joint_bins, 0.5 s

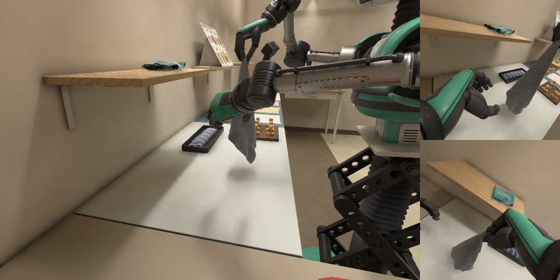R joints 97 17 -61 103 60 -95 68, 471 73 406, 7 19 -98, 98 19 11, 0, tips 14 40 125, 20 50 126, 4 47 125, -12 47 122, -28 49 109. L joints 67 97 -71 115 144 -35 -5, 447 274 261, -2 -77 -64, -99 10 -9, 47, tips 15 -16 125, 21 -78 125, 4 -78 125, -13 -78 121, -27 -80 109. Torso joints 281. Base. Camera 288 868 406, 34 -88 -33, -93 -36 0

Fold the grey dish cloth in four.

132 126 125 130 121 112 152 2 128 128 128 128 128 128 128 128 128 128 128 128 128 128 128 126 132 121 134 138 139 121 125 128 128 128 128 128 128 128 128 128 128 128 128 128 128 128 128 128 128 128
